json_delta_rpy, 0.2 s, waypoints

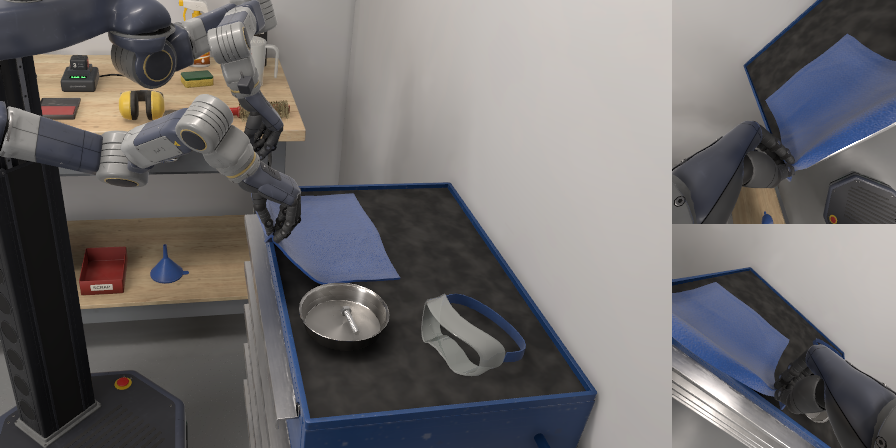R 522 86 122, 1 1 -100, 66 76 1, 0, tips 14 41 125, 21 53 126, 2 51 125, -12 46 122, -27 48 109. L 318 274 123, -20 -23 -95, -62 -73 30, 0, tips 16 -41 125, 23 -54 126, 5 -52 125, -12 -47 122, -27 -49 110. Camera 1102 -682 740, -43 73 -53, 83 55 8

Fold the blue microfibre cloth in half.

{"right": {"position": {"x": -12.6, "y": -9.9, "z": 6.5}, "rotation": {"roll": -0.2, "pitch": 0.4, "yaw": 0.1}, "thumb": {"thumb_x": 6.5, "thumb_y": 39.3, "thumb_z": -22.0}, "index": {"index_x": -1.9, "index_y": -24.2, "index_z": -12.1}, "middle": {"middle_x": 2.1, "middle_y": -9.6, "middle_z": -5.3}, "ring": {"ring_x": 0.0, "ring_y": 0.8, "ring_z": 0.0}, "little": {"little_x": -0.7, "little_y": 0.7, "little_z": 0.0}}, "left": {"position": {"x": -12.1, "y": -9.7, "z": 7.7}, "rotation": {"roll": -2.0, "pitch": 1.7, "yaw": 0.0}, "thumb": {"thumb_x": 4.9, "thumb_y": -41.5, "thumb_z": -23.6}, "index": {"index_x": -4.1, "index_y": 24.2, "index_z": -12.1}, "middle": {"middle_x": 0.1, "middle_y": 11.2, "middle_z": -5.7}, "ring": {"ring_x": 0.0, "ring_y": -0.9, "ring_z": 0.0}, "little": {"little_x": 0.1, "little_y": 0.0, "little_z": 0.0}}}
